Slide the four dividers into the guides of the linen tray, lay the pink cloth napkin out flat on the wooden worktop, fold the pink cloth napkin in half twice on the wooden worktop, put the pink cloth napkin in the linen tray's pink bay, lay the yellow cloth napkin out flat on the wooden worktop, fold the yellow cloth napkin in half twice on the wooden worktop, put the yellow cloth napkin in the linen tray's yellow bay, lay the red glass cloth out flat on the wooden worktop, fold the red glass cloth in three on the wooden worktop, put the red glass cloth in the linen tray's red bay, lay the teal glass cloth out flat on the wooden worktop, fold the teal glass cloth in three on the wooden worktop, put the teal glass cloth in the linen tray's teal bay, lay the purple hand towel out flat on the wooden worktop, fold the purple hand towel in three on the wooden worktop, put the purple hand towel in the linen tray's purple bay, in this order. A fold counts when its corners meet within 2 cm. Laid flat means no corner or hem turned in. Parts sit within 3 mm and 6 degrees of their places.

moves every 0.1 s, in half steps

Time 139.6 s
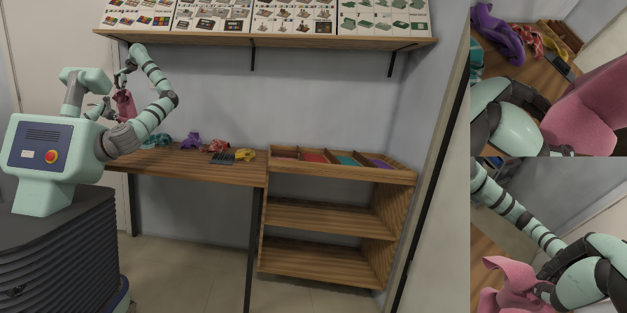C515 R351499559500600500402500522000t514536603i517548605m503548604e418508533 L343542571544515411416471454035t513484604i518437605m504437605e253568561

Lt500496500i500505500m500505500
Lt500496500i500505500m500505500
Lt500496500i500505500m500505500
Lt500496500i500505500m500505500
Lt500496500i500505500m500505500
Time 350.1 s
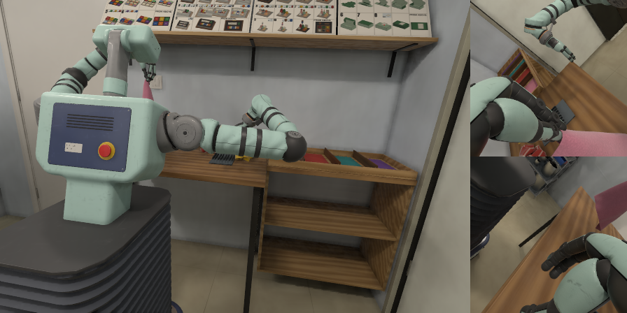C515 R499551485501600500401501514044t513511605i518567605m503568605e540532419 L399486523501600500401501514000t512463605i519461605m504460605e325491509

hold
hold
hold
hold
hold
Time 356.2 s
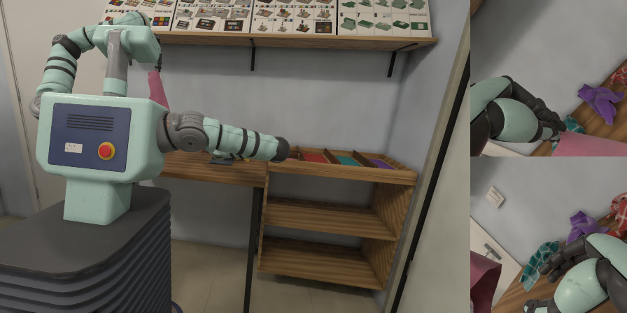C515 R443553525401500514514500599032t513517604i518561605m504561605e536541447 L408475530502598518486518403000t511462605i519461605m504461605e333463491

hold
hold
hold
hold
hold
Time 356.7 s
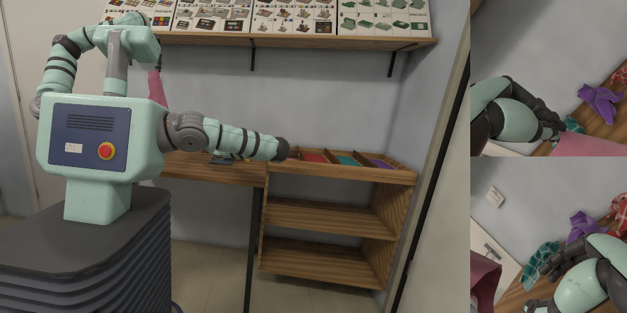C515 R443553525401500514514500599032t513517604i518561605m504561605e536541447 L408475530502598518486518403000t511462605i519461605m504461605e333463491

hold
hold
hold
hold
hold
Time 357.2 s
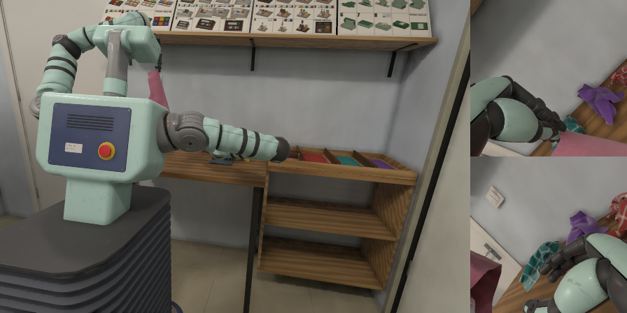C515 R443553525401500514514500599032t513517604i518561605m504561605e536541447 L408475530502598518486518403000t511462605i519461605m504461605e333463491

hold
hold
hold
hold
R494496497500504500500 L498496502500496498500
R490496497500508500500 L501496506500490496500
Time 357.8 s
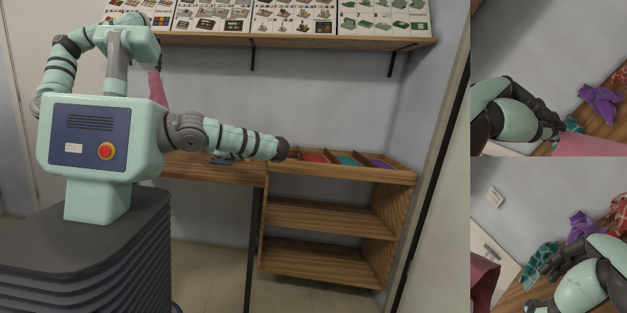C515 R443553525401500514514500599032t513517604i518561605m504561605e536540448 L408475531502598518486518403000t511462605i519461605m504461605e333463491

R488494497500512500500 L503496510499484492500
R485494496500514500500 L504496514499480492500
R485496496500514500500 L504496516501478492500
R486498498500516498500i500501500 L504496516501480490500
R484498498500516498500 L504494516501480490500
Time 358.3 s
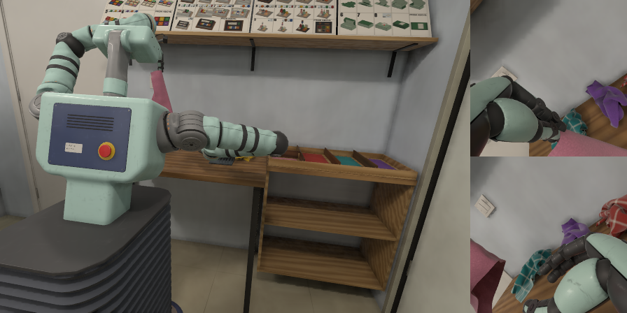C515 R440552525403500526526500597032t513517604i518561605m504561605e535537453 L409475535506598518504518402000t511462605i519461605m504461605e338461491

R483496496500514500500t500499500m500501500 L504496514501478490500
R485496496500514500500 L504496514501478490500
R483498496500516500500 L504494514501478492500
R483496496500516500500 L506494513501478492500
R483496496500516500500 L506496515501480492500
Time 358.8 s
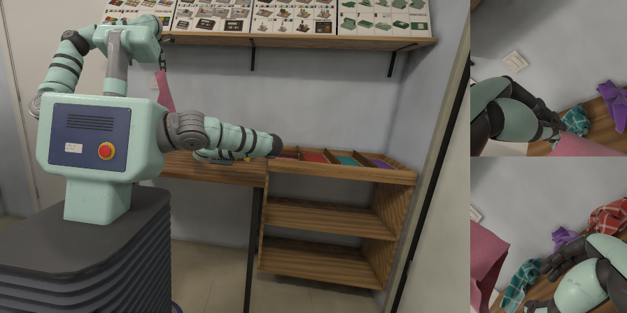C515 R436552525409500542542500591033t513516604i518562605m504562605e531541459 L412474540511597520528516405000t512462605i519460605m504461605e344459489

R483496496500516500500 L506496515501480490500
R483496496500514500500i500501500 L504496514501478490500
R483496496500514500500 L504496514501478492500
R484496498500516500500t500499500m500501500 L504496514501480492500
R484496498500516500500 L504496514501480490500
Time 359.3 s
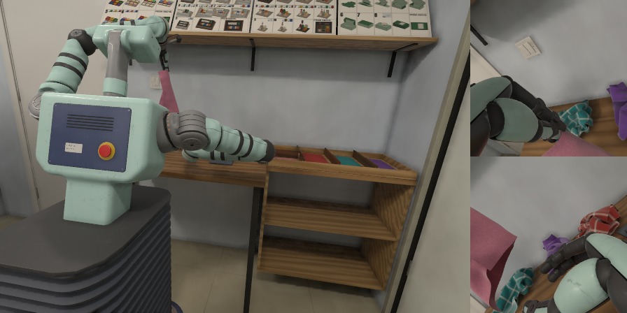C515 R432552525416500554554500584034t513516604i518563605m503563605e526548465 L414474545515596522547513413000t512462605i519460605m504461605e351458488

R486496498500514500500 L504496514501478490500
R488498497500512500500 L503496510501482494500
R489498495500508500500 L501496506502488496500
R494496497500504500500 L500496502
hold
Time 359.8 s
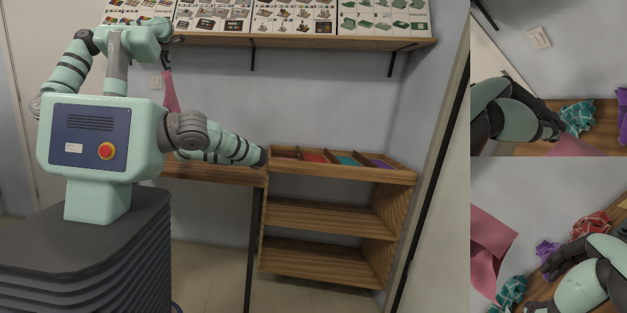C515 R430552525422500562562501578035t513516604i518563605m503563605e520554469 L415474548517595525559510420000t512462605i519460605m504461605e356458488

hold
hold
hold
hold
hold
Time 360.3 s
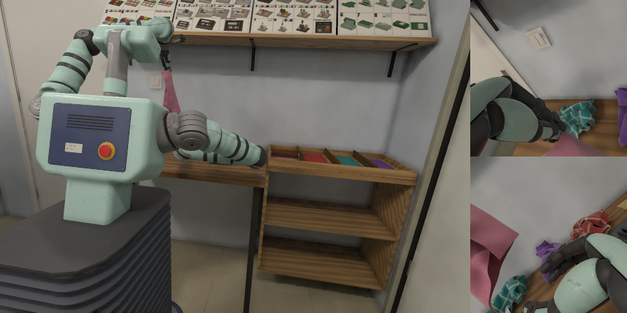C515 R430552525422500562562501578035t513516604i518563605m503563605e520554469 L415474548517595525559510420000t512462605i519460605m504461605e356458488

hold
hold
hold
hold
hold
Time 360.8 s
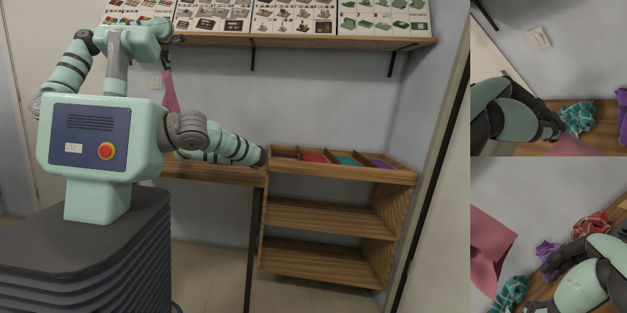C515 R430552525422500562562501578035t513516604i518563605m503563605e520554469 L415474548517595525559510420000t512462605i519460605m504461605e356458488

hold
hold
hold
hold
hold
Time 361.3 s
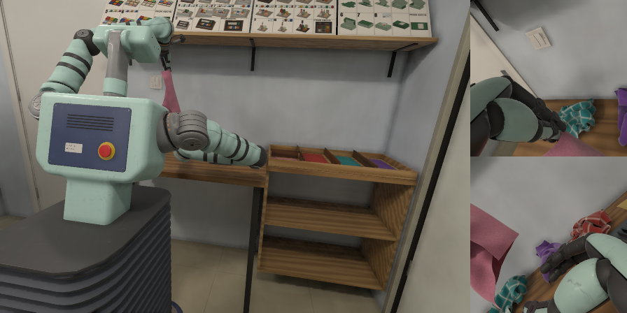C515 R430552525422500562562500578035t513516604i518563605m503563605e520554469 L415474548517595525559510420000t512462605i519460605m504461605e356458488

hold
hold
hold
hold
hold
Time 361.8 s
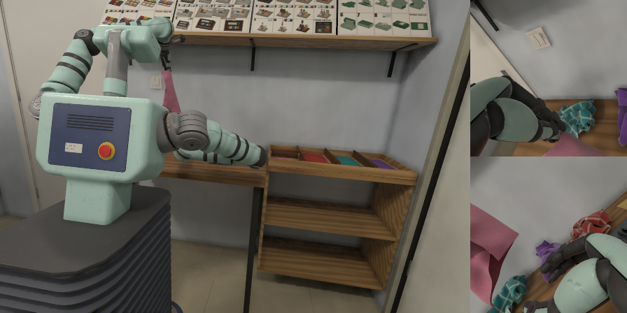C515 R430552525422500562562500578035t513516604i518563605m503563605e520554469 L415474548517595525559510420000t512462605i519460605m504461605e356458488

hold
hold
hold
hold
hold
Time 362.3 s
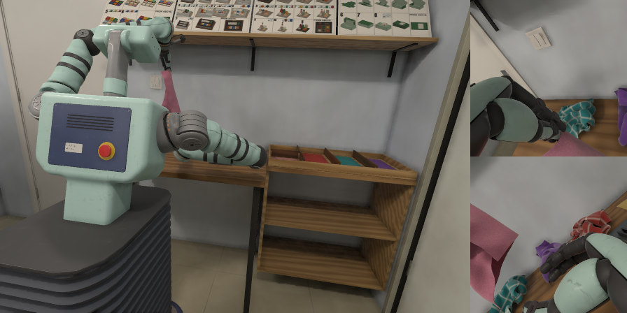C515 R430552525422500562562501578035t513516604i518563605m503563605e520554469 L415474548517595525559510420000t512462605i519460605m504461605e356458488

hold
hold
hold
R490498503500502500500t500499500i500501500m500501500
R483498508502504500500t500498500i500502500m500502500
R477498513502506502500
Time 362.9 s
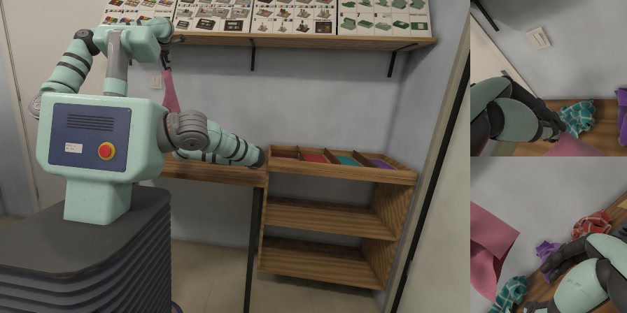C515 R429552526423500563563500577037t513515604i518564605m503564605e518556470 L415474548517595525559510420000t512462605i519460605m504461605e356458488

R474500515502506502500t500498500i500502500m500502500
R472500515502508502500t500498500i500502500
R470500516504508502500t500498500i500502500m500502500
R470502516504506503500t500498500i500502500m500502500
R470502516502506504500t500497500i500502500m500502500
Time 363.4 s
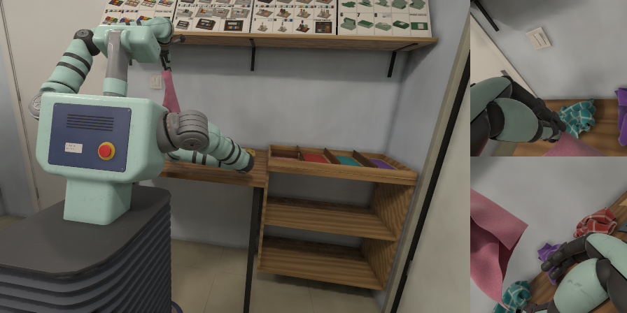C515 R421553531427496568568499573042t512512604i518567605m503567605e508563476 L415474548517595525559510420000t512462605i519460605m504461605e356458488

R472500517502508502500i500502500m500502500e460510519
R472498519502508502500i500502500m500502500
R472498517502506502500t500498500i500502500
R474498517
R474494521500502500500
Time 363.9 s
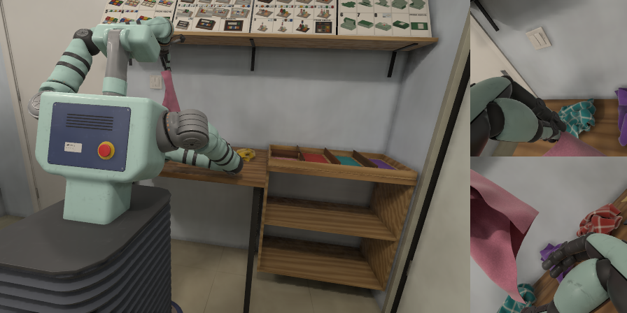C515 R414554536431494572572499569047t512509604i518569605m503569605e497566480 L415474548517595525559510420000t512462605i519460605m504461605e356457488

R477492523
R477492523
R476494521
R478492519
R478494519
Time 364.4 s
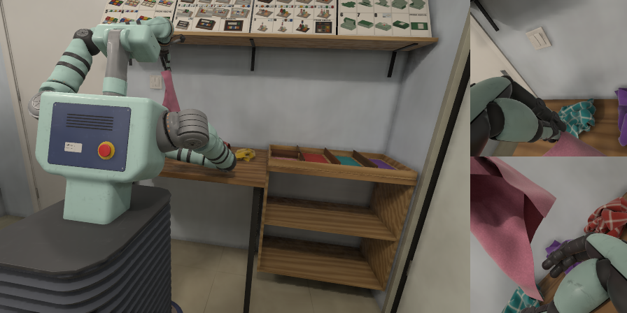C515 R408553543431494572573500569048t512509604i518570605m503569605e490565485 L415474548517595525559510420000t512462605i519460605m504461605e356457488

R482494516
R485494512
hold
hold
R500496498
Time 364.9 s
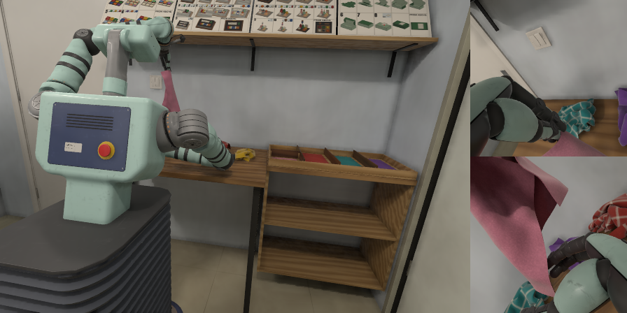C515 R405552547431494572573499569048t512509604i518570605m503569605e487564486 L415474548517595525559510420000t512462605i519460605m504461605e356457488

R500496498
hold
hold
hold
R502498496
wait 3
Rt501503500i500499500m500499500
R498496498t501509500i500495500m500497500
Rt500505500m500495500
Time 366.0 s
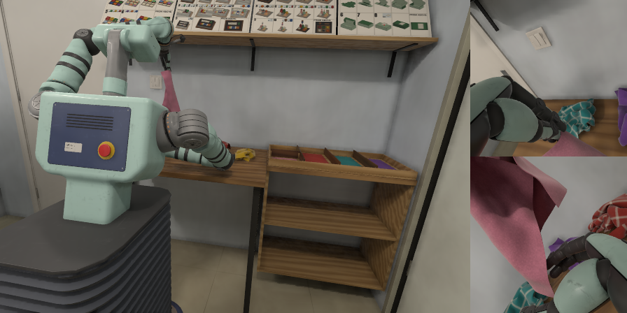C515 R405552546431494572573500569044t513512604i518568606m503568605e487564486 L415474548517595525559510420000t512462605i519460605m504461605e356457488

R496496498t500504500i500495500m500495500
R496496498t500504500i500495500m500495500
R496496498i500495500m500495500
R496498498t500504500i500494500m500495500
Rt500504500i500494500m500495500
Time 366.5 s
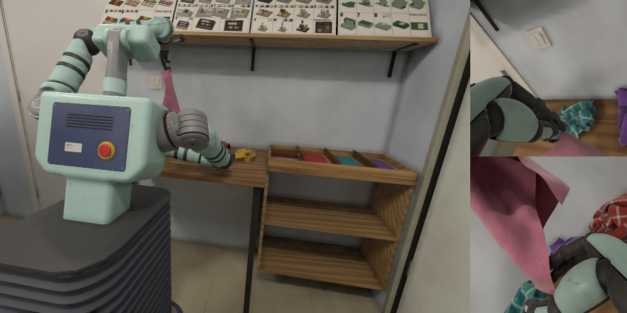C515 R404552547431494572573500569029t513518604i518560606m503560605e486564487 L415474548517595525559510420000t512462605i519460605m504461605e356457488

R498496498t500504500i500494500m500495500
R498496498t500504500m500496500
Rt500502500i500499500m500499500
Rt500505499i500496499m500498499
Rt500501500i500500499m500499500
Rt500503499i500497499m500498499
Rt500509498i500495499m500497499
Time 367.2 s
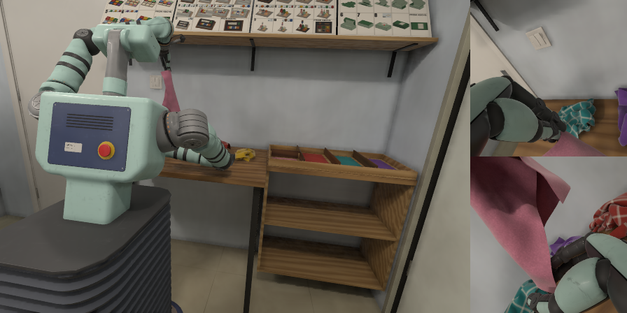C515 R403552547431494572573500569017t513524604i518553605m503554605e486564487 L415474548517595525559510420000t512462605i519460605m504461605e356457488

Rt501514495i499491497m500495498
Rt500498501i500503501m500501501
hold
Rt499495503i500502502m500499501
Rt499502501i500497500m500496500
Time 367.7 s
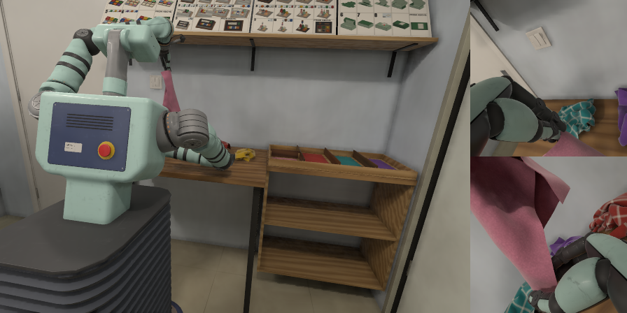C515 R403552547431494572573500569014t513527604i518552605m503553605e486564487 L415474548517595525559510420000t512462605i519460605m504461605e356457488

Rt500504500i500495500m500495500
Rt500505500i500495500m500495500
Rt500505500i500496500m500495500
Rt500504500i500495500m500495500
Rt500505500i500495500m500495500
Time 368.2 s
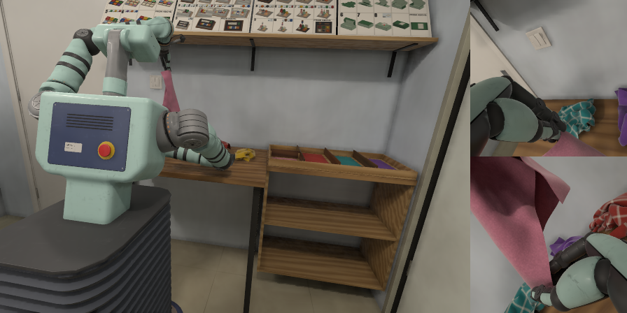C515 R403552547431494572573500569000t513533605i518545605m503545605e486564487 L415474548517595525559510420000t512462605i519460605m504461605e356457488

Rt500505500i500495499m500495500
Rt500506500i500493498m500495500
Rt500507499i500496499m500498499
Rt501513495i499491496m500496497
Rt502523492i498485494m501491496
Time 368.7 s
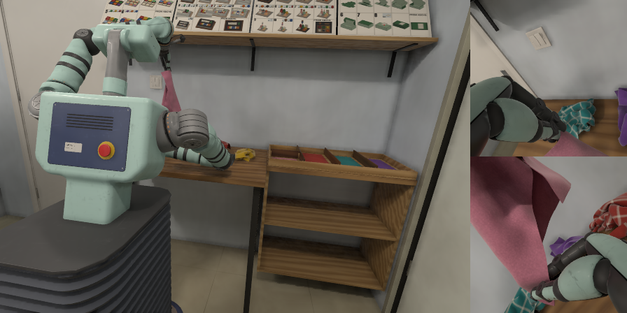C515 R403552547431494572573500569000t512533606i518544606m503543606e486564487 L415474548517595525559510420000t512462605i519460605m504461605e356457488

Rt503527489i497482492m501489495
hold
hold
Rt503527489
hold
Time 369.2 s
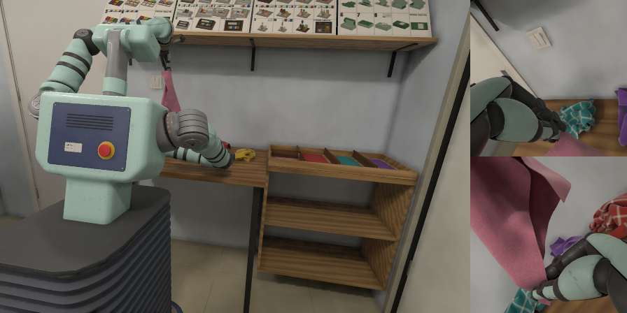C515 R404552547431494572573500569000t512534606i519542605m504542607e486564487 L415474548517595525559510420000t512462605i519460605m504461605e356457488

hold
hold
hold
hold
hold
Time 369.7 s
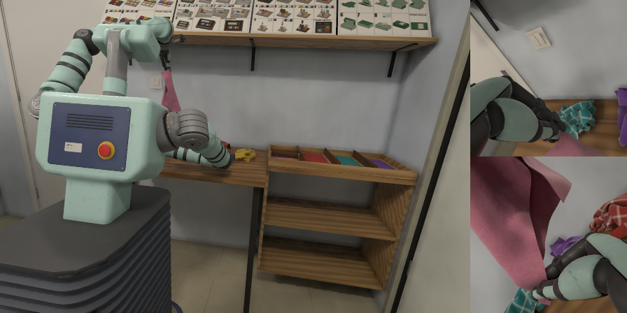C515 R403552547431494572573500569000t512534606i519542605m504542607e486564487 L415474548517595525559510420000t512462605i519460605m504461605e356457488

R506494497500492500500 L494498499
R512492499500484498500e538476501 L490500499500502500500
R518490498500476496500e556464497 L488500497500506502500
R522490495500468496500e567460490 L486500498500508504500
R524488495500466496500t503527489e571458485 L484500498500508504500
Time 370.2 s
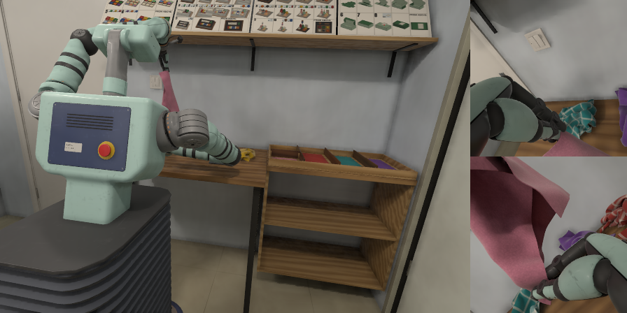C515 R407551546420496559560498580000t512534606i519542605m504542607e497558486 L412474548517595524556511418000t512462605i519460605m504461605e352458488

R524488497500464496500e566456482 L484502498498508504500
R524486499500464496500 L482504498498508504500
R524486497498464496500 L482502498500508504500
R524488497498464496500 L482502498500510504500
R524486497500464496500 L482502498500510504500
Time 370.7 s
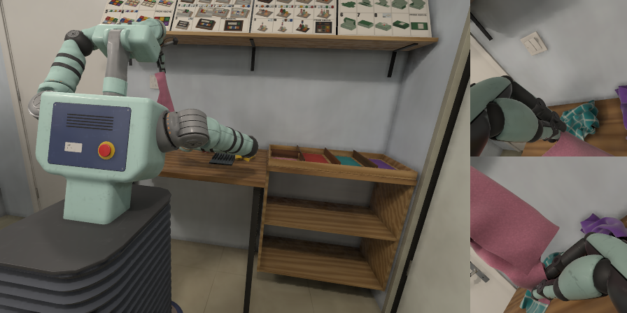C515 R413548545405499530530498595000t512534606i519542605m504542607e513546480 L408476548515596523548513413000t512462605i519460605m504461605e345459490

R524486499500466496500e532472482 L482500500500508504500
R522488499500466496500e524478485 L482502500500508504500
R522488499500464496500e516496484 L482502500500508504500
R522486499500464496500 L482500498500508502500
R522486497500464496500 L480502498498510502500
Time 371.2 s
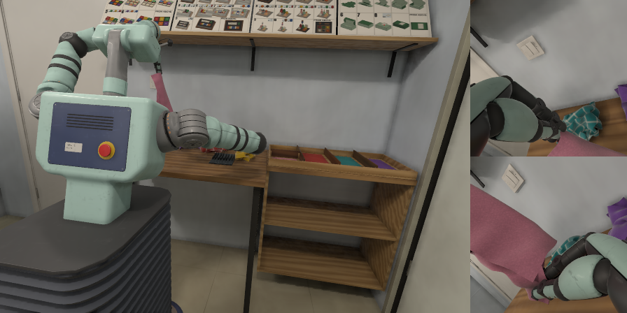C515 R419546544400502497497499600000t512534606i519542605m504542607e519543475 L403477549514596523540515410000t512462605i519461605m504461605e339460491

R522482497499468494500e493536493 L478504499498510504500
R524474495500478484500e504490500 L477508497501510506500
R523464489505488473500e519438504 L477512495501512506500e471520514
R523452487506494469500e524404501 L479516492501514506500
R523448487506498467500 L477518493501514506500
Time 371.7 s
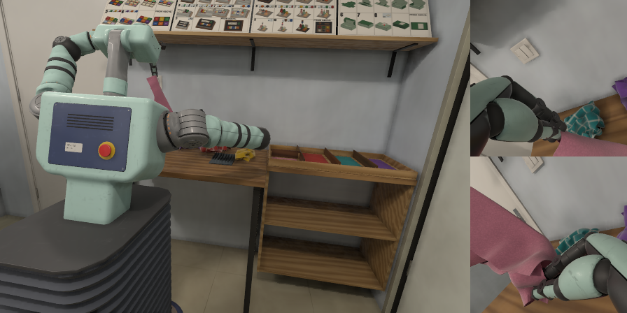C515 R426539542404520480480500598000t512534606i519542605m504542607e523534474 L398481549511597521529517406000t512462605i519460605m504460605e331464493

R525448487508500465500 L477518493501514506500
R525450487508500465500 L477520493501512506500
R525450489508498465500 L479520492501512506500
R525448489508498465500 L481518490499514506500
R525448487506500467500 L481518492499514506500
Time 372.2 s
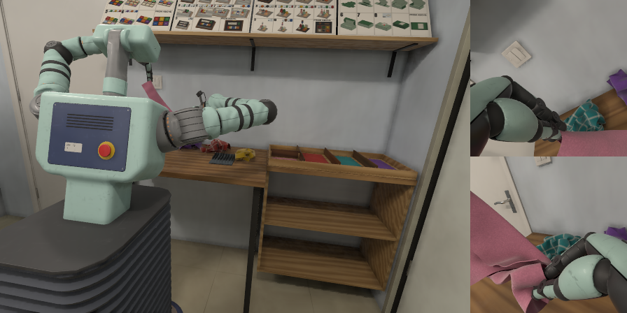C515 R434526540416551482479500598000t512534606i519542605m504542607e525509470 L392487547508597521516519403000t512462605i519460605m504460605e322469493

R523446487506500467500 L479520494501514506500
R519444488508502465500 L483520492500512504500
R517444488508506465500 L487520492500510504500
R513446488508510467500e485446490 L493522491500510504500
R511446491508512469500e481448492 L499524490498508504500
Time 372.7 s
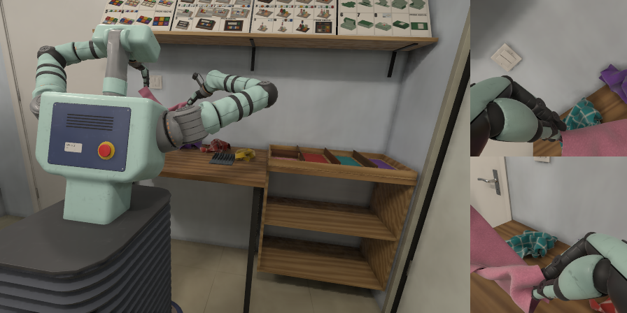C515 R439514537434574489483499598000t512534606i519542605m504542607e523493466 L388492546506598521505521402000t511461605i519460605m504460605e315474494

R509446489509514471500e479452494 L501524492498506502500
R507446487509516471500 L503526494500506502500
R505448487508516469500 L503526490500508504500
R505450489508516469500 L503526488500508504500
R507448489509516471500 L503526492500506502500
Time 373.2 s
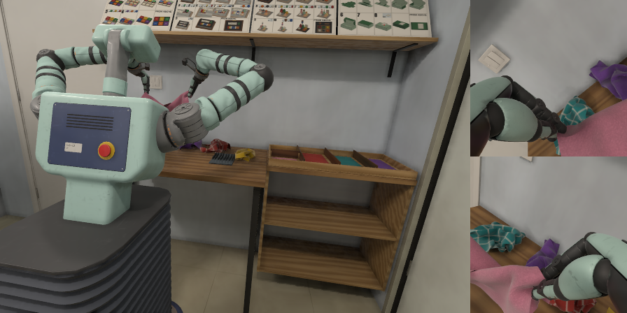C515 R443500535459591505498494600000t512534606i519542605m504542606e517481463 L389501543504598521497521402000t511459604i518462604m504460605e314476495

R509448489509514471500 L503524492500506502500
R509448489508514469500 L503524492500508502500
R507448489508516469500 L503524492500508502500
R505450489508516469500 L501524492500506502500
R505452491509516471500 L501522490500506502500
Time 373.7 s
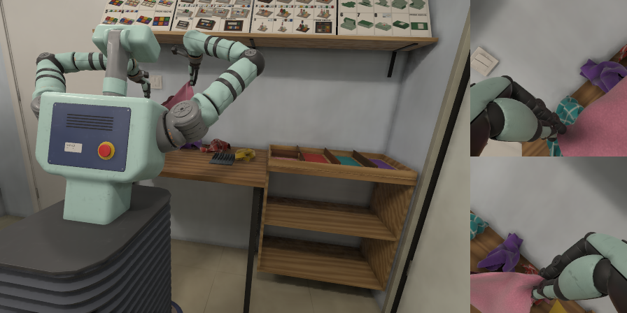C515 R446487533485598515508486599000t512534606i519542605m504542606e508469462 L390508542504598521490521403000t511459604i518463604m504460605e312479496

R505460491507512477500 L503516490500506502500
R505470493506508483500 L503512492500504502500
R503482496503506490500 L503506496
R502492498502502496500
R502498498
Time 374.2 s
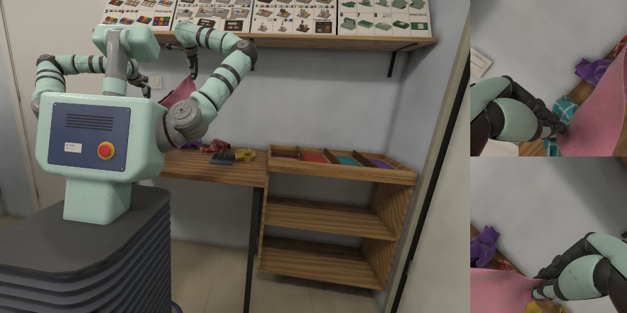C515 R448480532503598520514479597000t512534606i519542605m504542606e503464461 L390512541503598521487521403000t511459604i518463604m504460605e312481497

hold
hold
hold
L502496496
hold
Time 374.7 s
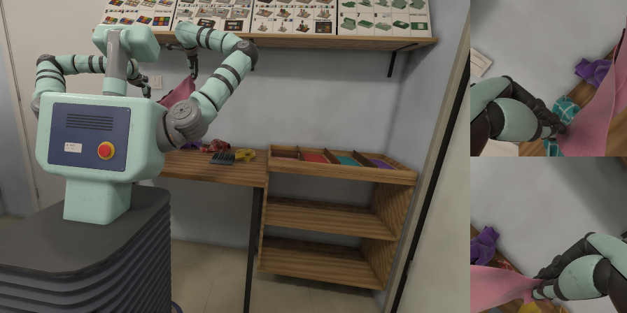C515 R448480532503598521514479597000t512534606i519542605m504542606e503464461 L390512541503598521487521403000t511459604i518463604m504460605e312481497

hold
hold
hold
hold
hold
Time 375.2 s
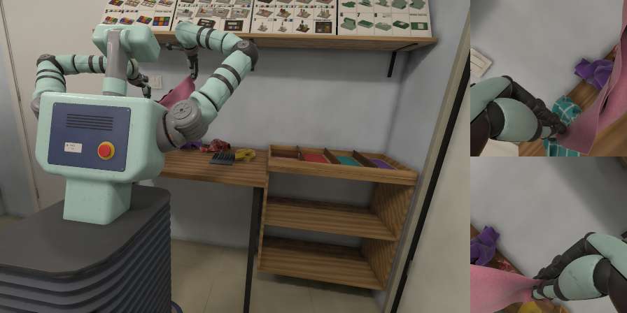C515 R448480532503598520514479597000t512534606i519542605m504542606e503464461 L390512541503598521487521403000t511459604i518463604m504460605e312480497

hold
hold
hold
hold
hold
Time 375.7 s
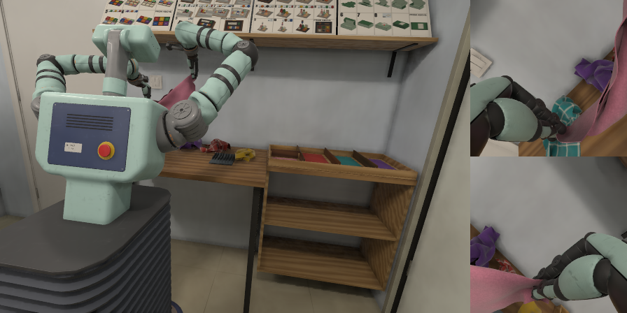C515 R448480532503598520514479597000t512534606i519542605m504542606e503464461 L390512541503598521487521403000t511459604i518463604m504460605e312480497

hold
hold
hold
hold
hold
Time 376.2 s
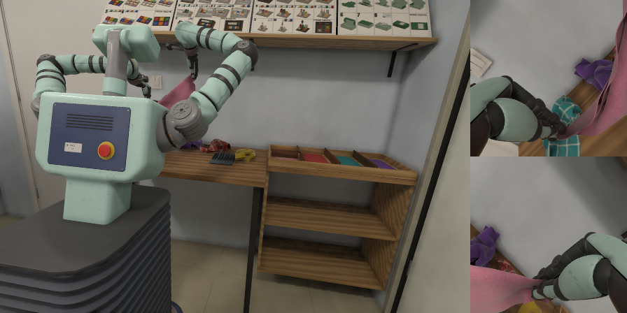C515 R448480532503598520514479597000t512534606i519542605m504542606e503464461 L390512541503598521487521403000t511459604i518463604m504460605e312480497

hold
hold
hold
hold
hold
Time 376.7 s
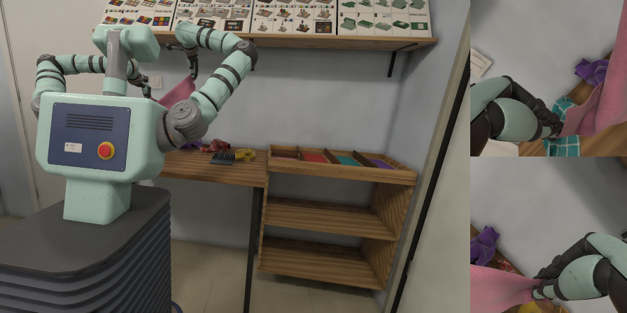C515 R448480532503598520514479597000t512534606i519542605m504542606e503464461 L390512541503598521487521403000t511459604i518463604m504460605e312480497

hold
hold
hold
hold
hold
